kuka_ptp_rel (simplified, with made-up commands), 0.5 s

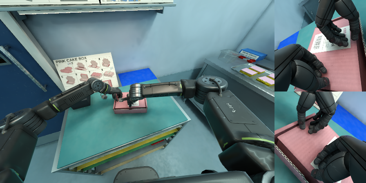R joints 82 24 -100 104 52 -66 82, 496 12 947, -17 9 -98, 97 17 -15, 8, tips 12 29 104, 18 50 105, 3 48 106, -11 50 102, -23 52 92. L joints 64 39 -74 89 85 -53 -13, 549 87 946, -9 -7 -99, -54 84 -1, 8, tips 12 -29 104, 17 -50 106, 3 -49 105, -10 -50 102, -23 -52 92. Torso joints 779. Base. Head -5 46. Camera 132 -7 1451, 69 -6 -72, -9 -100 0

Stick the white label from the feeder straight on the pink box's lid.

R: PTP_REL {A1 5.14, A2 8.61, A3 1.79, A4 8.71, A5 5.29, A6 1.04, A7 -4.75}
R: GRIP(39.1)
R: SET_thumb({thumb_x 0.1, thumb_y -16.7, thumb_z 0.1})
R: SET_index({index_x 0.0, index_y 16.6, index_z -0.8})
R: SET_middle({middle_x 0.0, middle_y 18.3, middle_z -2.6})
R: SET_ring({ring_x 1.0, ring_y 12.5, ring_z 0.1})
R: SET_little({little_x 0.1, little_y 14.5, little_z 0.0})
L: PTP_REL {A1 2.72, A2 6.99, A3 2.42, A4 8.68, A5 2.39, A6 -3.67, A7 5.51}
L: GRIP(39.9)
L: SET_thumb({thumb_x 0.1, thumb_y 16.3, thumb_z -0.2})
L: SET_index({index_x 0.0, index_y -16.3, index_z -0.1})
L: SET_middle({middle_x 0.4, middle_y -17.9, middle_z -1.6})
L: SET_ring({ring_x 0.0, ring_y -15.9, ring_z 0.0})
L: SET_little({little_x -0.1, little_y -14.0, little_z 0.0})
SET_torso({t1 1.8})
